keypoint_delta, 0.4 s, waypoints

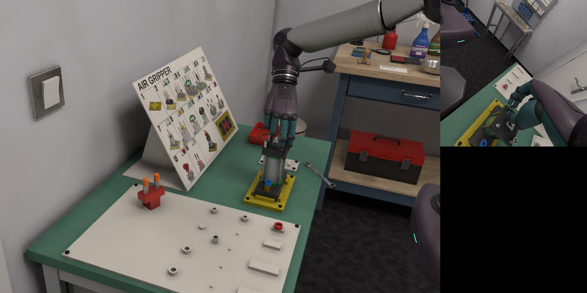R 179 436 892, 0 100 0, -12 0 -99, 13, tips 15 33 124, 24 61 125, 7 61 125, -10 40 66, -22 39 60. Base. Camera 588, 3 46 89, 100 -6 0

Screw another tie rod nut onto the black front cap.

R500502500499499486503499513t500505500i500492500m500490500r500500500l500500500
